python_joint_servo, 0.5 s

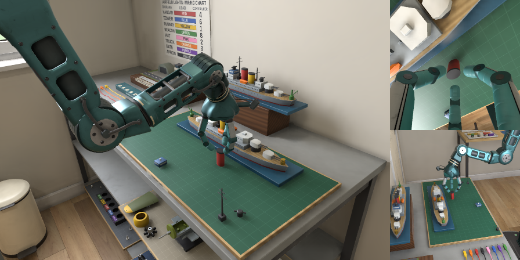R joints 1 11 98 17 -73 154, 502 19 79, 0 0 -100, -91 -41 0, 34, tips 0 -26 153, 22 13 152, -22 13 153. Torso joints 771. Base. Camera 57 -527 491, 49 74 -46, 82 -57 -5
arm.servo_j([0.024, 0.190, 1.715, 0.292, -1.270, 2.697])
arm.gripper.move(0.034)
arm.move_thumb(0.000, -0.026, 0.153)
arm.move_index(0.022, 0.013, 0.152)
arm.move_middle(-0.022, 0.013, 0.153)
torso.move(0.771)
base.move(0.000, 0.000, 0.000)

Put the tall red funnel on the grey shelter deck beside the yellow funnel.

arm.servo_j([0.028, 0.178, 1.602, 0.319, -1.156, 2.641])
arm.gripper.move(0.022)
arm.move_thumb(0.000, -0.019, 0.153)
arm.move_index(0.018, 0.011, 0.152)
arm.move_middle(-0.016, 0.009, 0.153)
